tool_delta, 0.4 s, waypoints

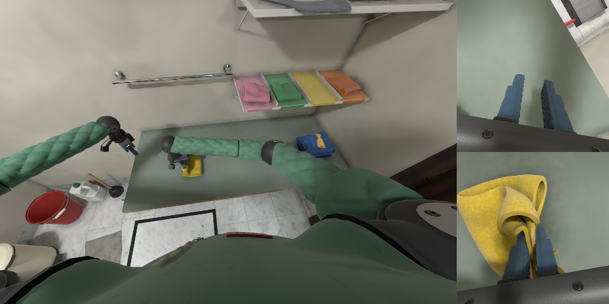R -255 797 467, 15 99 3, -98 15 -15, 9. L -524 700 491, 5 100 1, -75 3 66, 22. Base. Head -9 54. Camera 1602, 0 82 58, 100 -1 0

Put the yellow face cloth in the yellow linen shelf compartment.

R497427403480486544496 L500500500 B500500500 E500499
